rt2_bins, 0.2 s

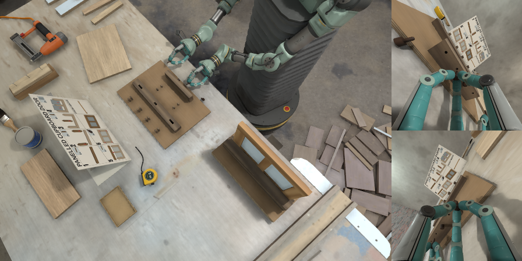R 618 -152 61, 96 25 -9, -8 -2 -100, 7, tips 0 -11 146, 11 6 146, -10 6 146. L 581 7 53, 96 26 -9, 8 2 100, 7, tips 0 11 146, 11 -6 146, -10 -6 146. Base. Camera 798 641 1157, -11 -32 -94, -90 42 -4

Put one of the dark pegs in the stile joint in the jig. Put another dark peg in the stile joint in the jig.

0 128 128 128 128 128 128 255 128 128 128 128 128 128 128 128 128 125 130 136 130 128 126 255 128 128 128 128 128 128 128 128 128 128 128 128
